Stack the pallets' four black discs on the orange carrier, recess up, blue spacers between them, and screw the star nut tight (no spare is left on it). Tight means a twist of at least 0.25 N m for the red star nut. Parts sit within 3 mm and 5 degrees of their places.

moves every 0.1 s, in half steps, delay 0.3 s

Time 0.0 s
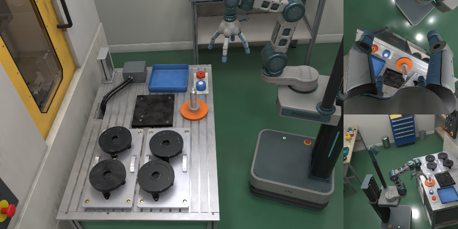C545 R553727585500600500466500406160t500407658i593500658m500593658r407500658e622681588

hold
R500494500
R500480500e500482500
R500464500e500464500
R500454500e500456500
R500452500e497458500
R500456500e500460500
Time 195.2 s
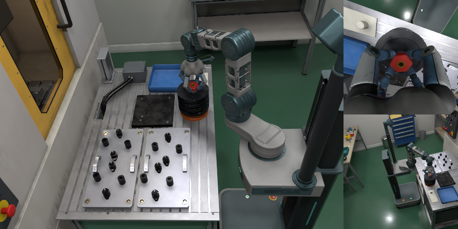C545 R506756555499600500445499417048t500469656i532500657m500536657r465500657e549667502

R500502497500540500500
R500502497500538500500
R500502497500538500500m499470487r531501486
R500502497499540499500
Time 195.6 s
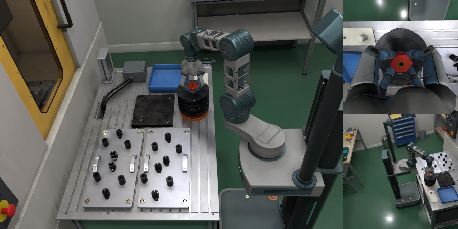C545 R506756555500600500423500437048t500469656i532500657m500536657r465500657e547667501

R500502497500540497500t500518493m499470487r531501486
R500502497501540499500m499470487r531501486
R500502497500540500500m499470487r531501486
R500502497499540499500i472501486m499470486
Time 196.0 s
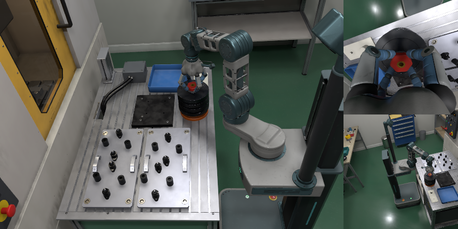C545 R506756555499600500407499462048t500469656i532500657m500536657r465500657e546667500

R500502497499540499500
R500502497500540500500i472501486m499470486
R500502497500538500500m499470486r530501486
R499502499499538499500i472501487m499470487r531501486
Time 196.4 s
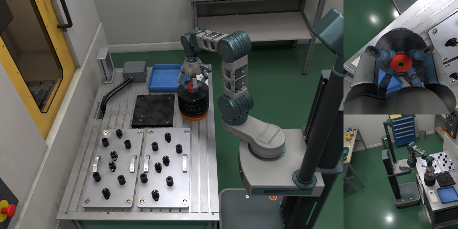C545 R506756555500600500400500491048t500469657i532500657m500536657r465500657e545667498

R499502499499540499500i472501487m499470487r531501486
R499502499500540500500i472501487m499470487r531501486
R499502499500540500500i472501487m498470486r531501486
R499502499500540500500i472501487m498470486r531501486
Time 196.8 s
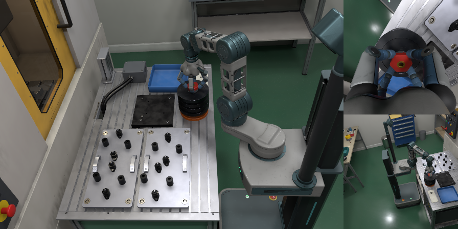C545 R506756555500600500402500520048t500469657i532500657m500536657r465500657e543667498

R499502499499540499500i472501487m498470486r531501486
R499502499499540499500i472501487m498470486r531501486
R499502499500540500500i472501487m498470486r531501486
R499502499500538500500i472501487m498470486r531501486
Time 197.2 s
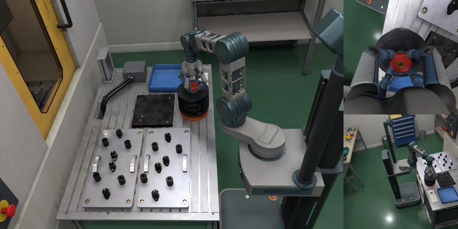C545 R506756554500600500413499549048t500469657i532500657m500536657r465500657e542667496

R499502499500538500500i472501487m498470486r531501486
R499502499500540500500i472501487m498470486r531501486
R499502499500540500500i472501487m498470486r531501486
R499502499499540501500i472501487m498470486r531501486
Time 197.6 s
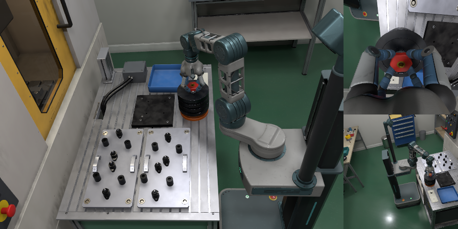C545 R506756554500600500431500572048t500469657i532500657m500536657r465500657e541667496

R499502499499540501500i472501487m498470486r531501486
R499500499500538500500i472501487m498470486r531501486
R499502499499538499500i472501487m498470486r531501486
R499502499500540500500i472501487m498470486r531501486
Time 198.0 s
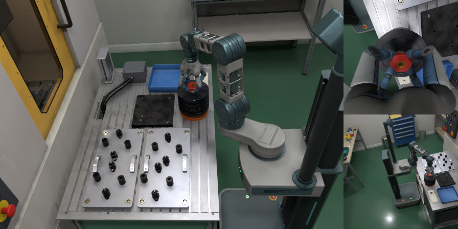C545 R506756554500600500455500589048t500469657i532500657m500536657r465500657e540667495

R499502499500540500500t500517493i472501487m498470486r531501486
R499502499500538500500i472501487m498470486r531501486
R499502499499534501500i472501487m498470486r531501486
R499500499499526501500i472501487m498470486r531501486
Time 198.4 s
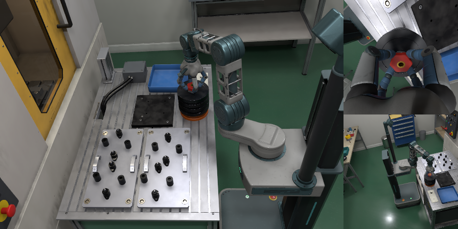C545 R505756554500600500483500599048t500469657i532500657m500536657r465500657e539667495

R499502499500518500500i472501487m498470486r531501486
R499502499500512500500i472501487m498470486r531501486
Ri472501487m498470486r531501486
Ri472501487m498470486r531501486
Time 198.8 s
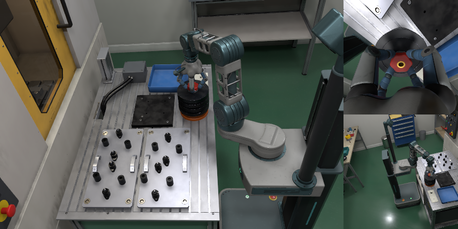C545 R505756554500600500508500600048t500469657i532500657m500536657r465500657e538668494

Ri472501487m498470486r531501486
Ri472501487m498470486r531501486
R499502499500502500500i472501487m498470486r531501486
R499502499500506500500i472501487m497470486r531501486
R499502499500512500500i472501487m497470486r531501486
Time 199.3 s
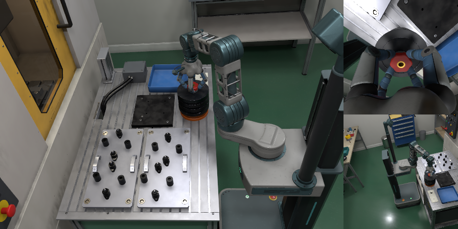C545 R505756555500600500514500599048t500469657i532500657m500536657r465500657e537668494

R499500499499518501500i472501487m497470486r531501486
R499502499499522501500i472501487m497470486r531501486
R499502499500528500500i472501487m497470486r531501486
R499502499500530500500i472501487m497470486r531501486
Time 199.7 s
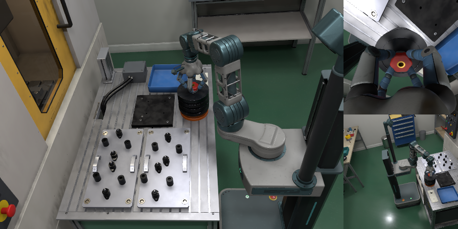C545 R505756555500600500521500598048t500469657i532500657m500536657r465500657e537668494

R499502499500530500500i472501487m497470486r531501486
R499502499500532500500i472501487m497470486r531501486
R499502499499532501500i472501487m497470486r531501486
R500502500499530501500i472501487m497470486r531501486
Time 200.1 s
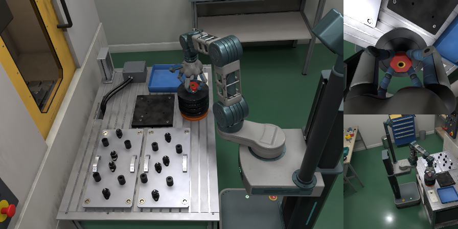C545 R505757555500600500541500591048t500469657i532500657m500536657r465500657e537668494

R499502499500530500500i472501487m497470486r531501486
R499500499500532500500i472501487m497470486r531501486
R500502500500532500500i472501487m497470486r531501486
R500502500500530500500i472501487m497470486r531501486
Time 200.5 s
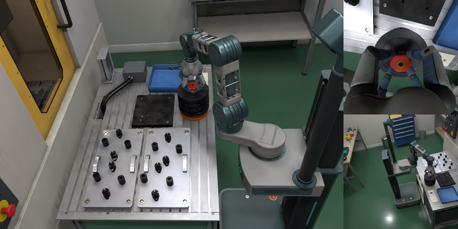C545 R505757555500600500561500579048t500469657i532500657m500536657r465500657e536668494

R500502500500530500500i472501487m497470486r531501486
R500502500499532501500i472501487m497470485r531501486
R500502500500532500500i472502487m497470485r531501486
R500502500500532500500i472502487m497470486r531501486
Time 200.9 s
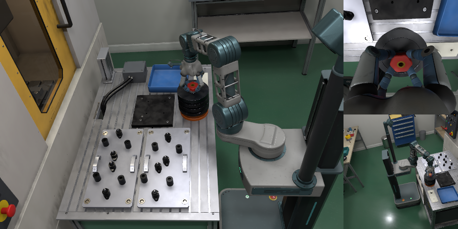C545 R505757555500600500578500563048t500469657i532500657m500536657r465500657e535668494

R500500500500532500500i472502487m497470486r531501486
R500502500500532500500i472502487m497470486r531502486
R500502500500532500500i472502487m497470486r531502486
R500500500501532501500i472502487m497470486r531502486
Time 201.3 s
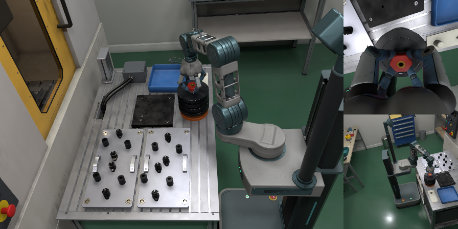C545 R505757555500600500591500542048t500469657i532500657m500536657r465500657e535668494

R500502500500532500500i472502487m497470486r531502486
R500502500500532500500i472502487m497470485r531502485
R500502500500530500500i472502487m497469485r531502485
R500502500500532500500i472502487m497470486r531502486
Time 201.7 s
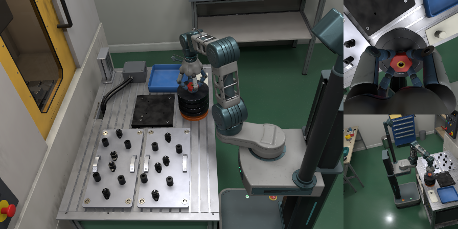C545 R505757555500600500598500520048t500469657i532500657m500536657r465500657e534669493

R500502500500532500500i472502487m497470486r530502486
R500502500500528500500i472502487m497470486r530502486
R500500500500492500500i472502487m497470486r530502486
Ri472502487m497470486r531502486
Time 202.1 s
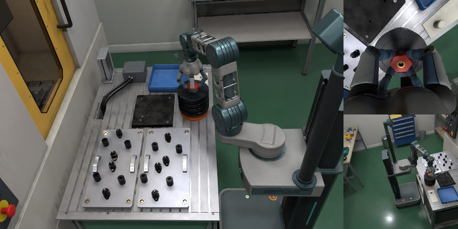C545 R505757555500600500600500497048t500469657i532500657m500536657r465500657e534669493

Ri472502487m497469485r531502485
Ri472502487m497469485r531502485
Ri472502487m497469485r531502485
R500500500500500500500i472502487m497469485r531502485
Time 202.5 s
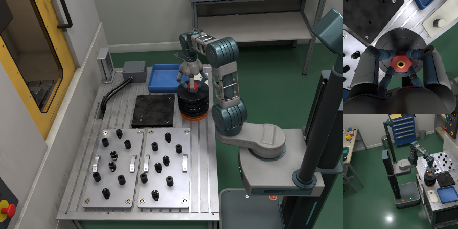C545 R505757555500600500600500497048t500469657i532500657m500536657r465500657e534669493

R500500500500502500500i472502487m497469485r531502485
R500500500500504500500i472502487m497469485r531502486
R500500500500506500500i472502487m497470485r531502486
R500500500500506500500i472502487m497470485r531502486
R500500500500506500500i472502487m497470485r530502486
R500500500500506500500i472502487m497470485r530502486
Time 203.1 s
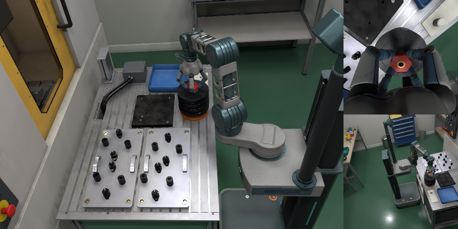C545 R505757555500600500600500495048t500469657i532500657m500536657r465500657e534669493

Ri472502487m497469485r530502486
Ri473502487m497469485r530502486
Ri473502487m497470485r530502486
Ri473502487m497470485r531502486
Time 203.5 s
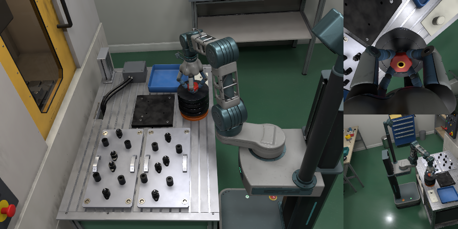C545 R505757555500600500600500491048t500469657i532500657m500536657r465500657e534669493

Ri473502487m497470485r531502486
R500500500500504500500i473502487m497469485r530502486
R500500500500506500500i473502487m497469485r530502486
R500500500500508500500i473502487m496470485r530502486
R500500500500508500500i473502487m496470485r531502486
R500500500500508500500i473502487m496470485r531502486
Ri473502487m496469485r530502486
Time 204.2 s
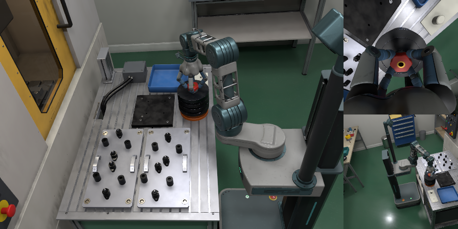C545 R505757555500600500599500490048t500469657i532500657m500536657r465500657e534669493

Ri473502487m496469485r530502486
R500500500500504500500i473502487m496470485r530502486
Ri473502487m496470485r531502486
Ri473502487m496470485r530502486
Ri473502487m496469485r530502486
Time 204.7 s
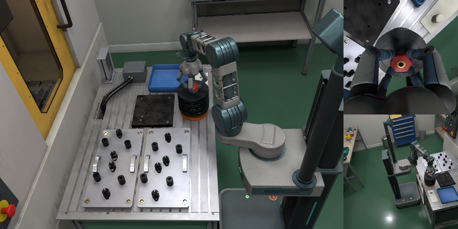C545 R505757555500600500599500487048t500469657i532500657m500536657r465500657e533669493

R500500500500504500500i473502487m496469485r530502486
R500500500500506500500i473502487m496470485r530502486
R500500500500508500500i473502487m496470485r530502486
R500500500500508500500i473502487m496470485r530502486
R500500500500508500500i473502487m496469485r530502486
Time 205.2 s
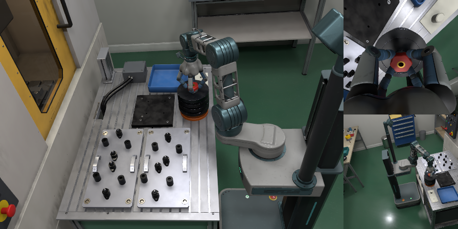C545 R505757555500600500599500486048t500469657i532500657m500536657r465500657e533669493

R500500500500508500500i473502487m496469485r530502486
Ri473502488m496470486r530502486
Rt499516494i473502488m496470486r530502486
Ri473502488m496470486r531502486
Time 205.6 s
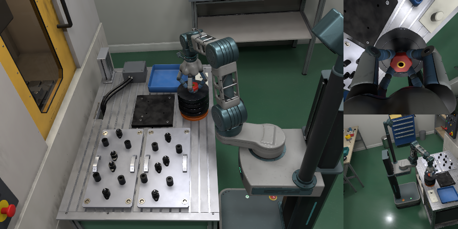C545 R505757555500600500598500482048t500469657i532500657m500536657r465500657e533669493

Ri473502487m496469485r531502486
Rt500511496i482501493m497479492r521501492
Rt500503499i496500498m499495498r505500498
Rt500498500i502500500m500502500r498500500
Rt500496500i503500500m500503500r497500500
Rt500492500i507500500m500506500r494500500
Rt500488500i512500500m500511500r489500500
Rt500491500i509500500m500507500r493500500
Rm500502500
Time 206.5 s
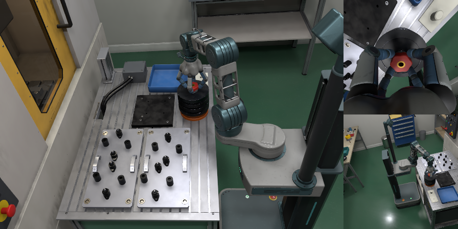C545 R505757555500600500598500481053t500466657i535500657m500538657r463500657e533669493

hold
hold
R500492500t500498500i502500500m500502500r498500500
R500482500t500496500i504500500m500504500r496500500
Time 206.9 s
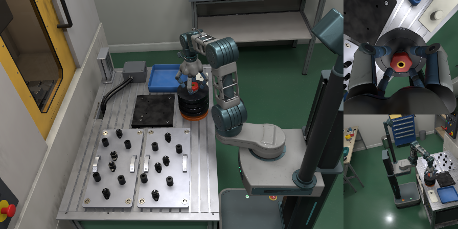C545 R505757555500600500598500480072t500455657i545500657m500546657r454500657e533669493

R500468500
R500456500t500495500i505500500m500505500r495500500
R499448501
R497446503t500496500i505500500m500505500r495500500
R493446510r497500500
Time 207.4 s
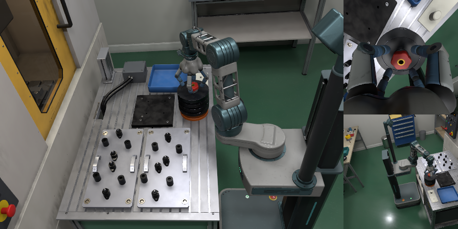C545 R505753555500600500598500480078t500451657i548500657m500548657r452500657e534669492

R489450520t500496500i505500500m500504500r496500500
R481460532
R474472539t500496500i504500500m500504500r496500500
R473482544
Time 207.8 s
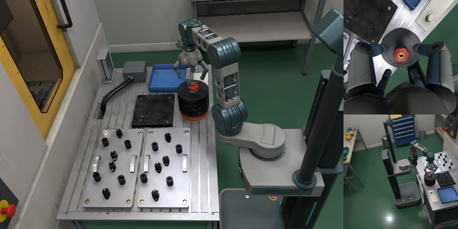C545 R504741556500600500598500480087t500447657i553500657m500553657r447500657e535668491

R473488547t500496500i504500500m500505500r495500500
R473490549
R470492549t500496500i505500500m500505500r495500500
R473492547
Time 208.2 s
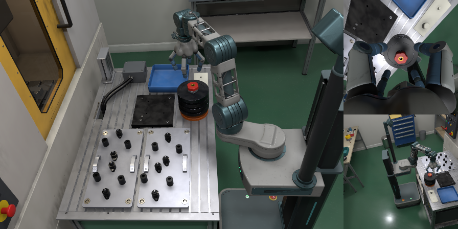C545 R500734564500600500598500480095t500443657i557500657m500557657r443500657e532670500

R476492541t500496500i505500500m500504500r496500500e477528545
R483494531e479524532
R487496518
R491498508
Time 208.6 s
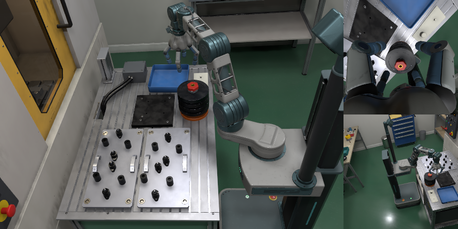C545 R493732574500600499598499480104t500439657i561500657m500561657r439500657e528675512

hold
hold
hold
hold
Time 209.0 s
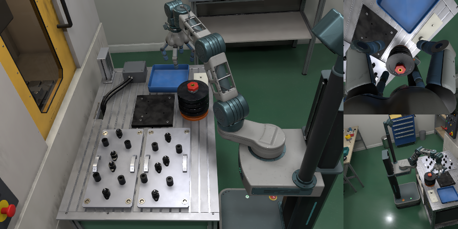C545 R490731579500600499598500480109t500436657i564500657m500564657r436500657e525678517

hold
hold
hold
hold
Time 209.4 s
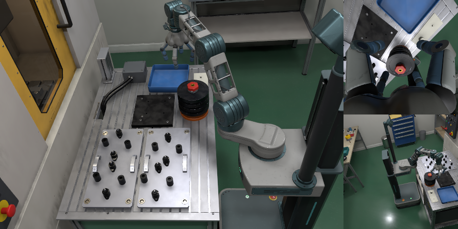C545 R490731579500600500598500480109t500436657i565500657m500564657r436500657e525678517

hold
hold
hold
hold
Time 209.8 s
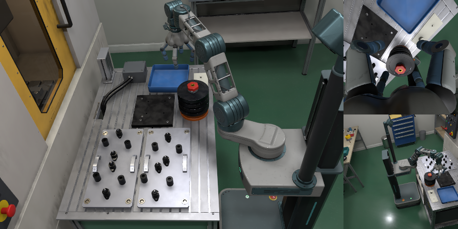C545 R490731579500600500598500480109t500436657i565500657m500564657r436500657e525678517

hold
hold
hold
hold
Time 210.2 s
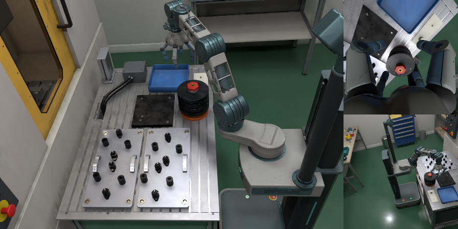C545 R490731579500600500598500480109t500436657i565500657m500564657r436500657e525678517

done
